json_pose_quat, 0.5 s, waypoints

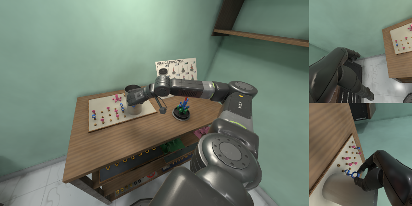R 460 -339 147, 59 -26 -77, 41 91 1, 3, tips 15 34 124, 16 58 126, 7 45 63, -10 43 56, -22 42 50. L 367 50 510, 0 0 -100, -100 0 0, 96, tips 15 12 123, 21 -106 124, 4 -106 125, -13 -107 122, -28 -104 102. Head -49 37. Camera 96 -68 530, 48 -60 -64, -75 -66 6
{"right": {"position": [0.460, -0.339, 0.147], "rotation": [0.333, 0.198, 0.919, -0.068], "gripper": 0.003, "thumb": [0.015, 0.034, 0.124], "index": [0.016, 0.058, 0.126], "middle": [0.007, 0.045, 0.063], "ring": [-0.010, 0.043, 0.056], "little": [-0.022, 0.042, 0.050]}, "left": {"position": [0.367, 0.050, 0.510], "rotation": [0.000, 0.706, -0.708, -0.003], "gripper": 0.096, "thumb": [0.015, 0.012, 0.123], "index": [0.021, -0.106, 0.124], "middle": [0.004, -0.106, 0.125], "ring": [-0.013, -0.107, 0.122], "little": [-0.028, -0.104, 0.102]}, "head": [-0.854, 0.639]}

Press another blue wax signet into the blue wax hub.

{"right": {"position": [0.319, -0.473, 0.165], "rotation": [0.329, 0.196, 0.922, -0.060], "gripper": 0.000, "thumb": [0.017, 0.044, 0.121], "index": [0.018, 0.047, 0.121]}, "left": {"rotation": [-0.001, 0.707, -0.708, -0.003]}}
